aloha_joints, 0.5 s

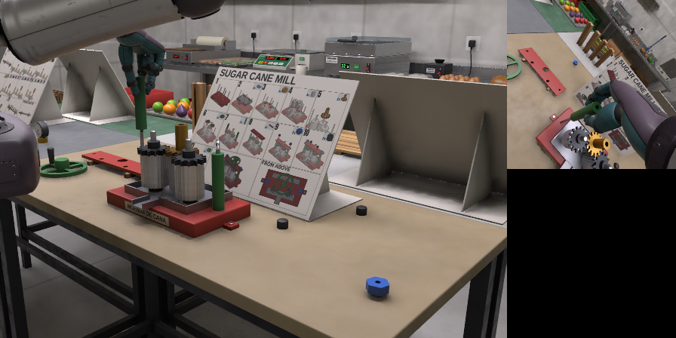R joints 36 73 103 124 -102 71 61, 420 232 241, 2 2 -100, 83 56 2, 15, tips 14 32 124, 24 63 125, 6 62 125, -10 43 55, -22 42 51. Torso joints 783. Base. Camera 2 -839 391, 53 80 -28, 83 -55 1
[0.632, 1.282, 1.805, 2.169, -1.776, 1.231, 1.071, 0.16, 0.014, 0.032, 0.124, 0.024, 0.063, 0.125, 0.006, 0.062, 0.125, -0.010, 0.043, 0.055, -0.022, 0.042, 0.051, 0.783, 0.000, 0.000, 0.000]

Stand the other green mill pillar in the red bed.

[0.605, 1.408, 1.579, 2.224, -2.048, 1.157, 1.175, 0.01, 0.016, 0.050, 0.118, 0.022, 0.053, 0.122, 0.005, 0.054, 0.122, -0.010, 0.044, 0.055, -0.022, 0.041, 0.052, 0.782, 0.000, 0.000, 0.000]
